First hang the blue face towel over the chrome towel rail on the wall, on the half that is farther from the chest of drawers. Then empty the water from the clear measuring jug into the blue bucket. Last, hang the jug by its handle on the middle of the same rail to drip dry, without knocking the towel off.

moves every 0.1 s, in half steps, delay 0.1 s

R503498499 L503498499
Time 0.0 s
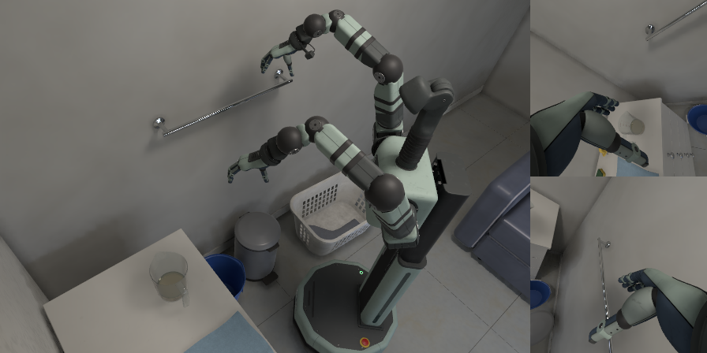C548 R525701546500600499401500511081t513490603i518589604m503589605r489590602e609673519 L505719442500600499599500489081t513510603i518411604m503411605r489410602e585680401

L503504495t500497501i500503501m500504500r500504500
L504514488500498500500t500493501i500507501m500507500r500507500
L504528475500494500500t500490501i500510501m500510500r500510500
R503500499 L501546458500492500500t500489500i500510500m500511500r500510500
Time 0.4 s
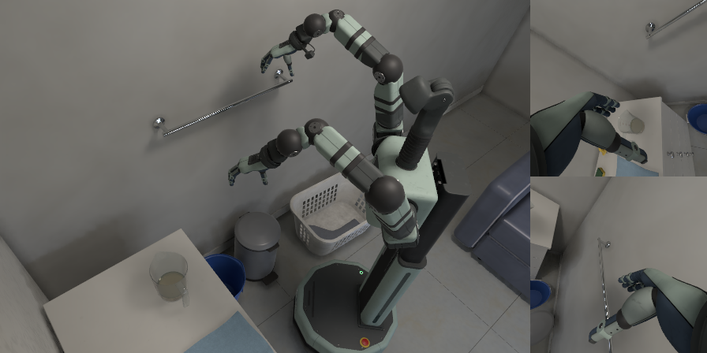C548 R525701546500600499401500511081t513490603i518589604m503589605r489590602e609673520 L505722440500600499599500490077t513505605i518417606m503416605r490415602e585681400

L501560445500490500500t500489500i500510500m500511500r500511500
L501572436500488500500t500498500i500499500m500501500r500506500
L500576433500486500500t500490500i500506500m500503500r500506500
L501578431502486501500t500498500i500501500r500501500
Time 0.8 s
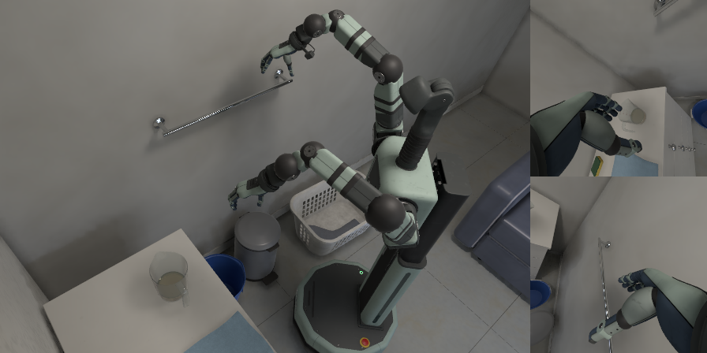C548 R525701545500600499401500511081t513490603i518589604m503589605r489590602e609673520 L504735428500600499600500498059t513496605i518424606m503425605r490426602e585685389

L503578432500486500500t500496500i500503500m500505500r500503500
L502578434500486500500t500501500i500499500m500501500
L501576436500486500500t500488499i500506500m500503500
L502576434500486500500t500499500i500500499m500502500e493544456
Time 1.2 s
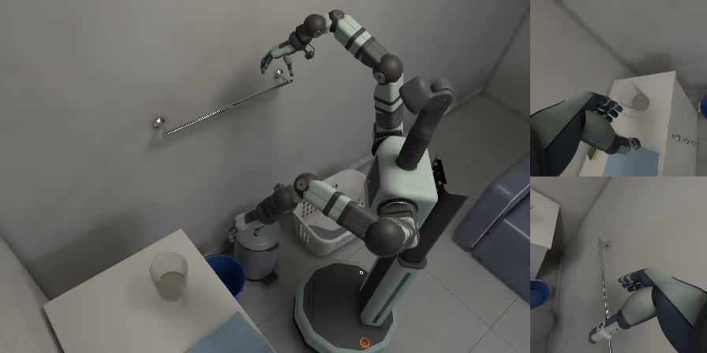C548 R525701545500600499401500511081t513490603i518589604m503589605r489590602e609673520 L504753413500600500600500509051t513491605i518427606m503428605r490430602e584693378

L503578432500486500500t500500499i500499500m500501500e493548456
L501578431500486500500t500505500i500500499m500501500
L500576433500486500500i500502500
L501576436500486500500
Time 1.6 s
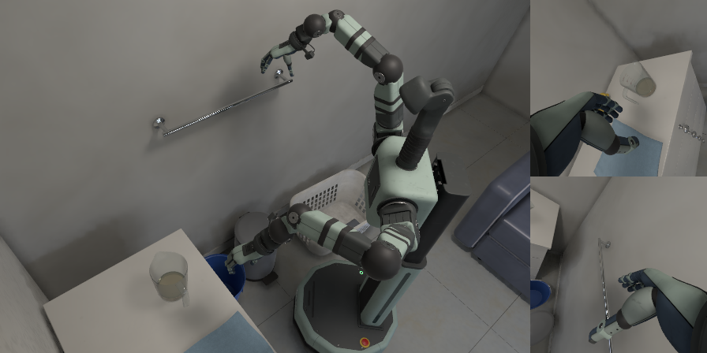C548 R525701545500600499401500511081t513490603i518589604m503589605r489590602e609673519 L503770397500600500598500520048t513490604i518429605m504430605r490430602e583702368

L501578436499488502500
L501578436499488502500
L501580445500488500500
L501584458500490500500
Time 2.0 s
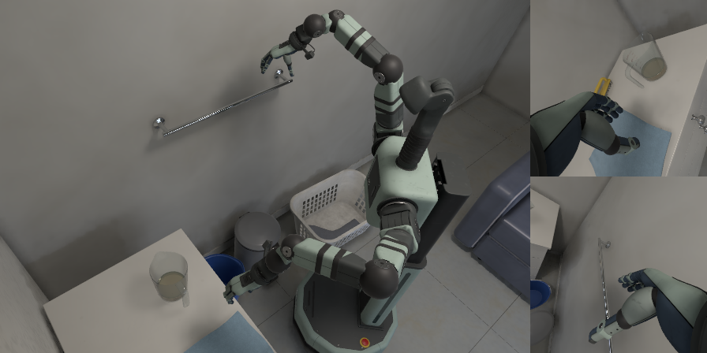C548 R525701545500600499401500511081t513490603i518589604m503589605r489590602e609673519 L503787383500600500596500529048t513491604i518431605m504430605r490430602e584712361

L503586472
L504584487499498502500e480542495
L504572497499498502500e478538500
L503560499
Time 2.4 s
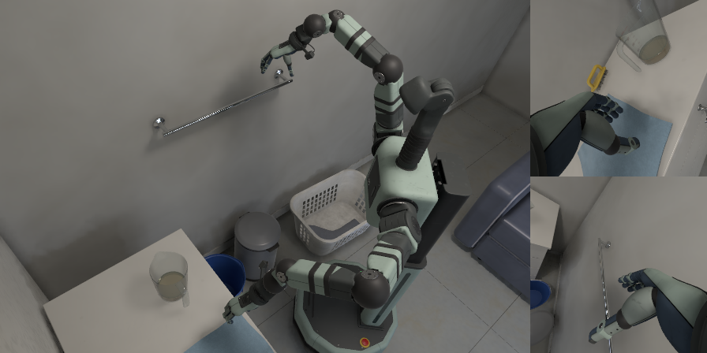C548 R525701545500600499401500511081t513490603i518589604m503589605r489590602e609673519 L503806377500600500595500532048t513491604i518431605m504430605r490430602e581721359

L502540501
L504526502500500500500
L503512504
hold
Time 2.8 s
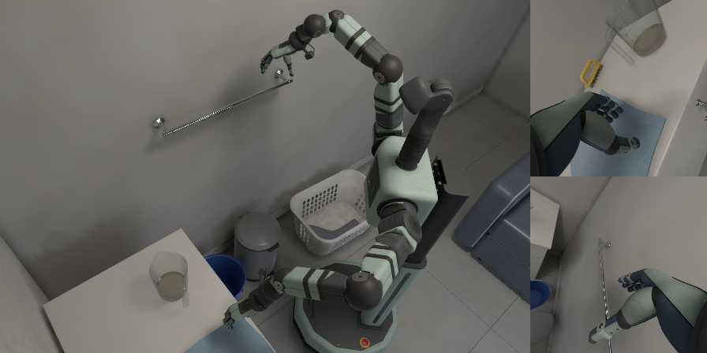C548 R525701545500600499401500511081t513490603i518589604m503589605r489590602e609673519 L503815377500600500595500533048t513491604i518431605m504430605r490430602e578725360

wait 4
L504496502
hold
L504496502
hold
hold
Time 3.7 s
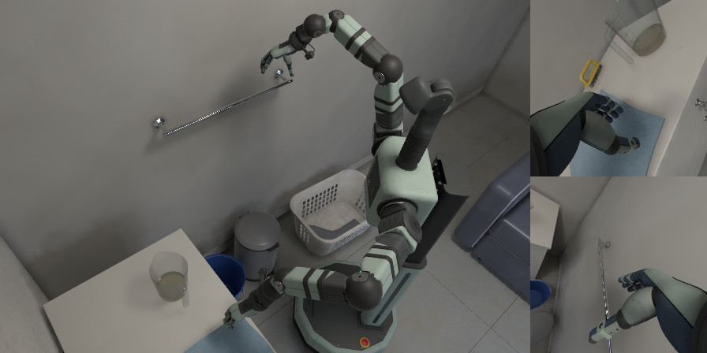C548 R525701545500600499401500511081t513490603i518589604m503589605r489590602e609673519 L503815377500600500595500533048t513491604i518431605m504430605r490430602e578725360

L501502503
L499510502
L497522501
L496530503
L496534503
